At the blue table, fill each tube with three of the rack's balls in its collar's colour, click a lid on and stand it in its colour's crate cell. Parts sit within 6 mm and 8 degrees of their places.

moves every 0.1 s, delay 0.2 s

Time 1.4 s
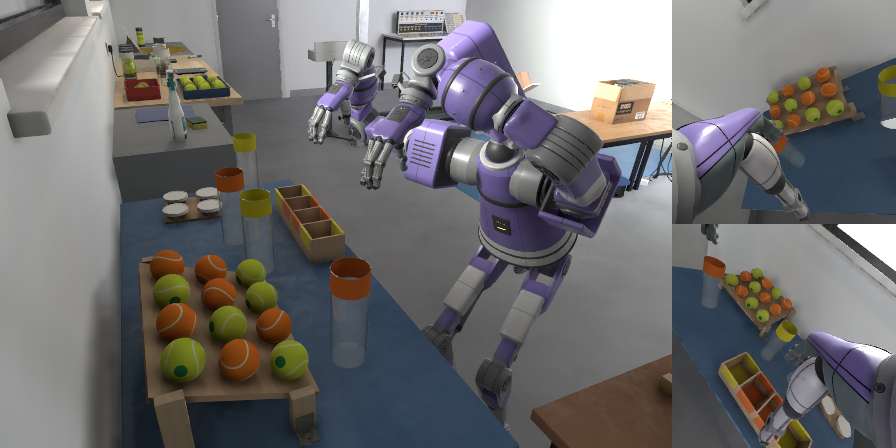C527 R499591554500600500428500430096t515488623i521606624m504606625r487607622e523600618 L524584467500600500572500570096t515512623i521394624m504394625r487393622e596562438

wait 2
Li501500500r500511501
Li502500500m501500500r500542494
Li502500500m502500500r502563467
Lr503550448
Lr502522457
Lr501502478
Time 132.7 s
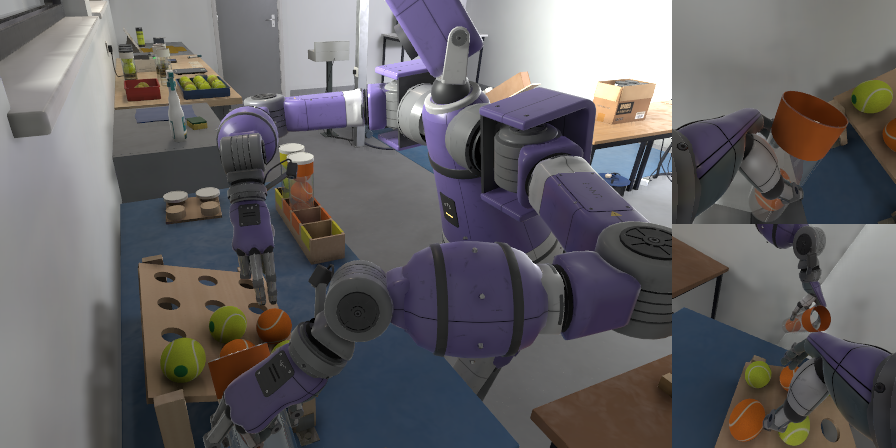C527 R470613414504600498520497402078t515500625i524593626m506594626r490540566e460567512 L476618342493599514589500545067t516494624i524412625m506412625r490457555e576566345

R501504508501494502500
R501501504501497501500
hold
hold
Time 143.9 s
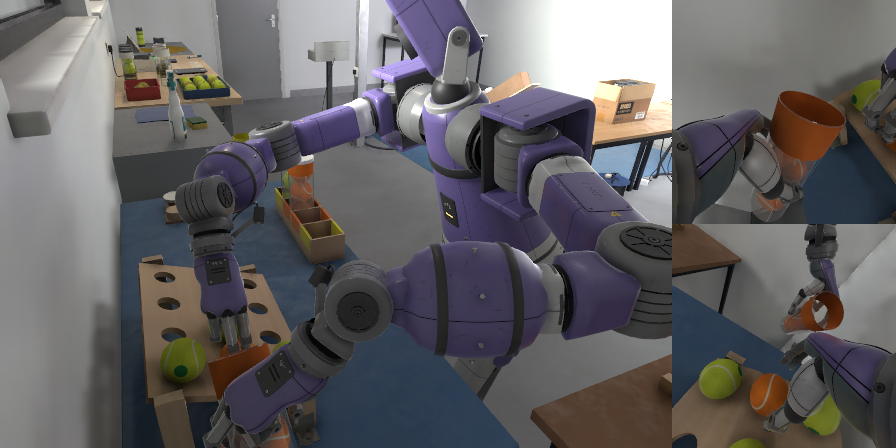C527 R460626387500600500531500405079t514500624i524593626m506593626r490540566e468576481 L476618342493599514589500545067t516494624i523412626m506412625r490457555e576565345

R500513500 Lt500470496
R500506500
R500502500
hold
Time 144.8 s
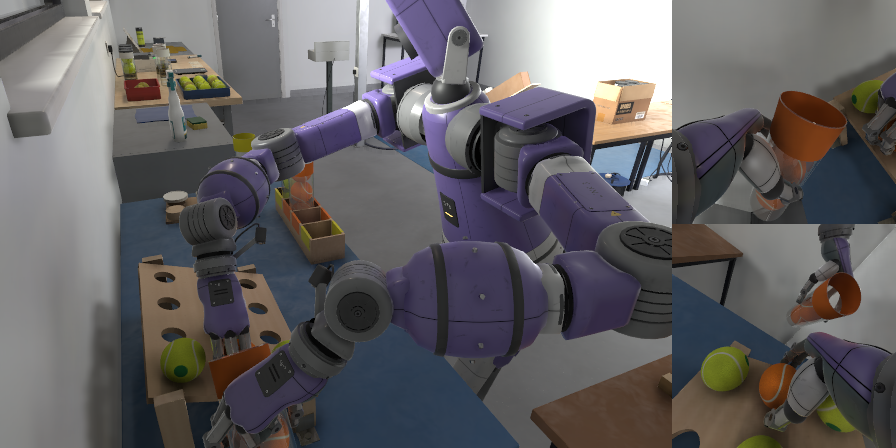C527 R460632388500600500531500405064t515507624i524586626m506586626r490540566e469579481 L476618342493599514589500545067t515494624i523412626m507412625r490457555e576565345

Rt502526497i499489499m500489498r500500497
R500499500t502532494i499484498m500484497r500500497
R500493500i499484499r500500497
R500485500t502532493i499481498m499482496r500500497
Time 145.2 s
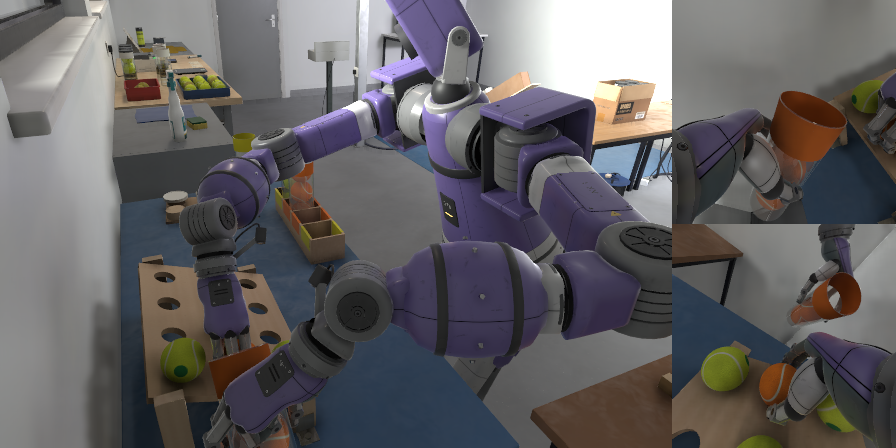C527 R460632388500600500531500405057t515512625i524585625m506584625r490540563e469579481 L476618342493599514589500545067t515494624i523412626m507412625r490457555e576565345

R501471500t501526495i499484498m499484497r500500497
R505461500500501499500t501520497i499488499m500488499r500500497
R518461501500505498500t501515498i499492499m500492499r500501497
R532467502499511496500t501511499i499494500m500495500e491482516
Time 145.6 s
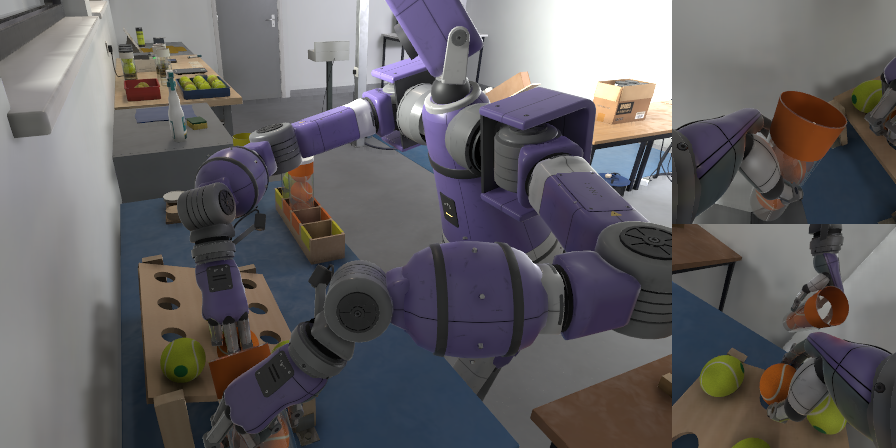C527 R461621388500600500530500405055t515512625i524583625m506583625r490540559e467574482 L476618342493599514589500545067t515494624i523412626m507412625r490457555e576565345

R544476503498515494500t500508499i500496500m500496499r500501498e491484518
R551483504497517493500t500507499i500497500m500497499r500501499e493487515
R555487504497517493500t500509499i500495500m500495499r499501499
R555487504498517493500t501514499i499493500m500493499
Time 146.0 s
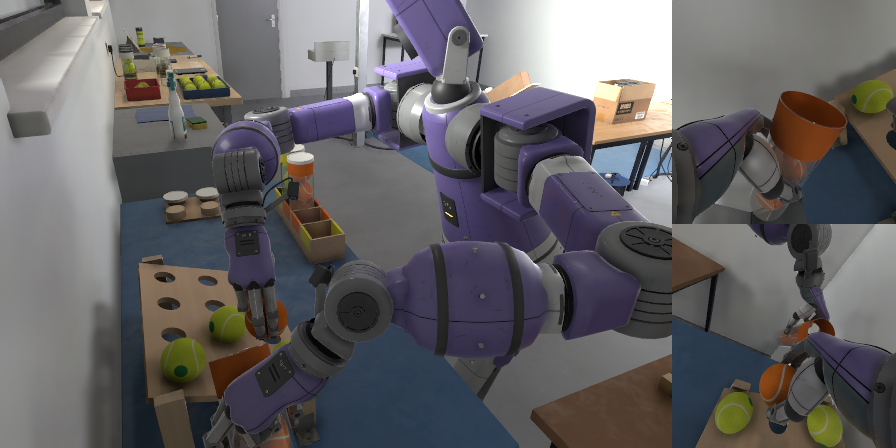C527 R478610389506600496511496401058t515510624i524584625m506584625r490542557e464568488 L476618342493599514589500545067t515494624i523412626m507412625r490457555e576565345

R554487504498518492500t501520498i499490500m500490499r500501500
R551486502497518492500t501521498
R542486500497518492500i499490499r500501500
R530486498498519493500t501519498 Lt502470496m499516497
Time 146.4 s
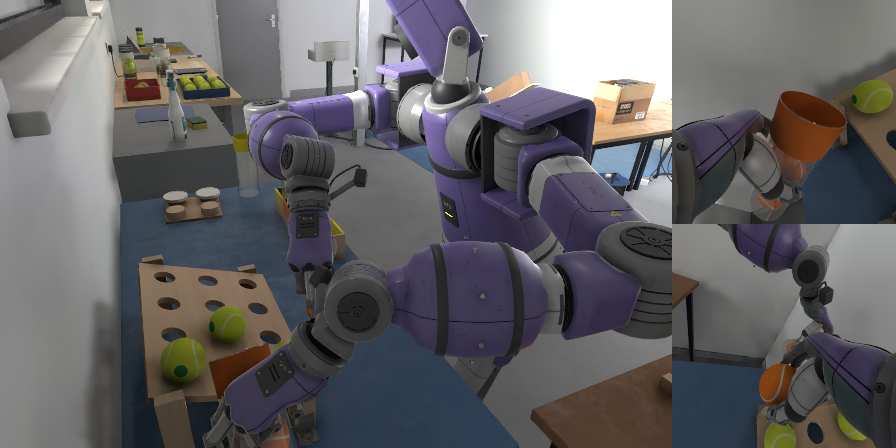C527 R500605390514598489485492402057t515511624i524583626m506583625r490543556e464565487 L476618342493599514589500545067t515494624i523412626m507412625r490457555e576565345

R514487494498518493500
R501487491498518493500t501516498i499492499m500492498e504496489
R485488488498518493500t501514499i500493500m500493499e502496494
R472487485497518493500t501513499e502497496
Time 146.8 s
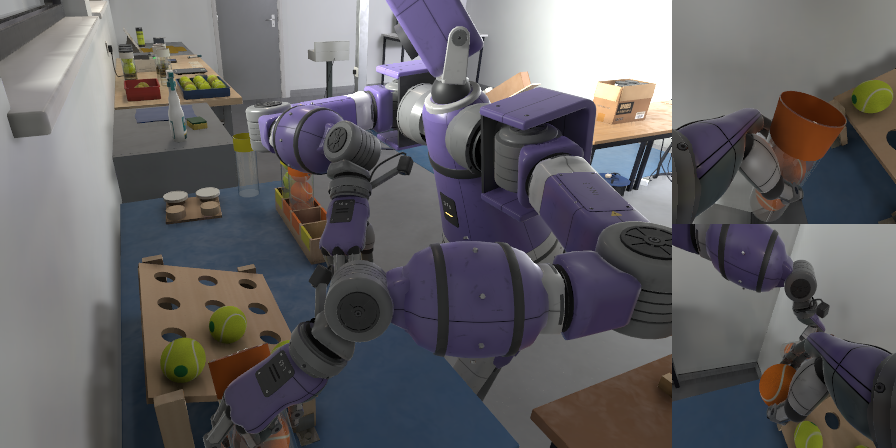C527 R508599387520596481458491410057t515511624i524583625m506583625r490543556e466564481 L476618342493599514589500545067t516494624i523412626m506412625r490457555e576566345

R460487482497518494500i500494500m500494499e501498499
R452487480497518494500e501498498
R449488479498518494500t501515499i499493500m500493499e502497496
R449487479497518494500t501516498i499492499e503496493
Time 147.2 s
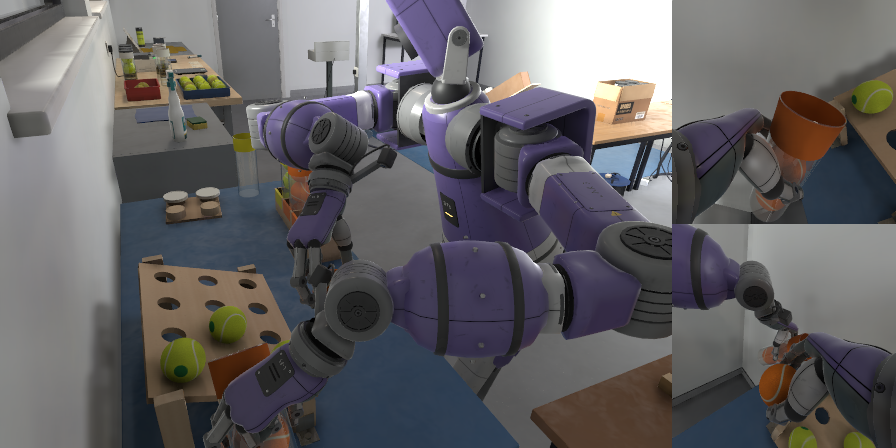C527 R493593379523593472435493424058t515511624i524583626m506583625r490543556e467563480 L476618342493599514589500545067t516494624i523412626m506412625r490457555e576565345

R451487480497518494500e505495490
R452490480497517494500t501517498m500492498e506495487
R463496480498515495500e508492485
R476505480498512497500t501516499m500492499e509491484
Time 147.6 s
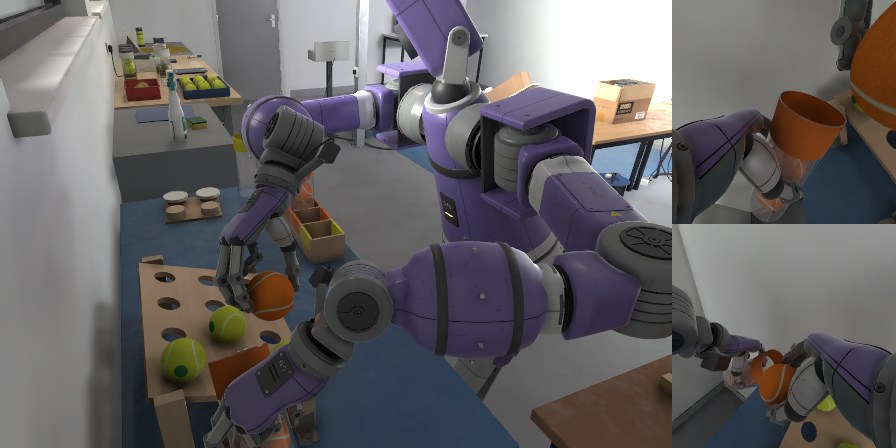C527 R472588370524590463418498443057t515511624i524583625m506583625r490543556e469561476 L476618342493599514589500545067t516494624i523412626m506412625r490457555e576565345

R491511480e510489483
R500517481499502500500t501515499i499493500m499493500e510495485
R504518485t501514499m499493499 Lt500470496m501516497
R504514490
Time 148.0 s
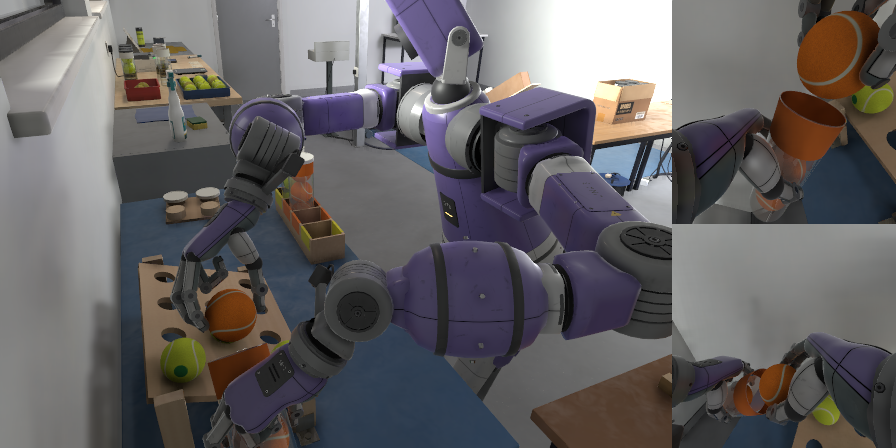C527 R466592362523588459412500453057t515511625i524583625m506583626r490543556e473558469 L476618342493599514589500545067t516494624i523412626m506412625r490457555e576565345

R503507495
Rt501517498i499492500m500492499
Rt501518498i499491500
Rm500491498
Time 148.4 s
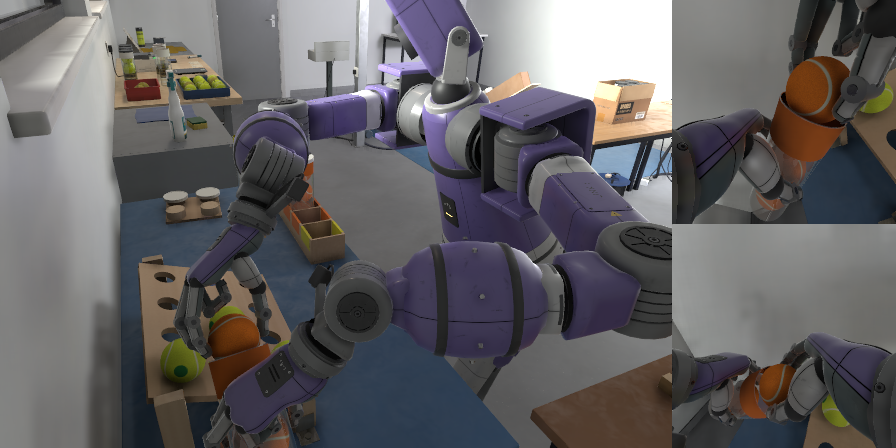C527 R467596359522588459412500453058t515511625i524584626m506583626r490543556e474560467 L476618342493599514589500545067t515494624i523412626m506412625r490457555e576565345

Rt500514499i500493500m500493499
Rt500505500i500498500m500498500
Rt500499500i500501500m500501500
Rt500499500i500502500m500501500
